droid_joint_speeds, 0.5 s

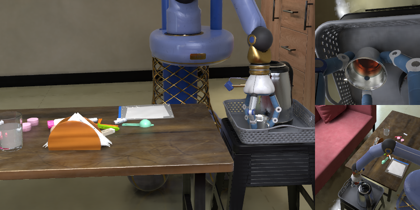R joints -14 65 8 79 -20 31 -111, 602 176 27, 12 -1 -99, -81 57 -11, 48, tips 0 -32 147, 27 15 146, -29 16 146. Torso joints 280. Camera 1869 -159 464, -96 2 -28, 3 100 -2

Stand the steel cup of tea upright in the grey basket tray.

[0.00, 0.03, 0.00, -0.02, 0.00, -0.01, 0.00, 0.76, 0.000, 0.000, 0.000, 0.000, 0.000, 0.000, 0.000, 0.000, 0.000, 0.000]
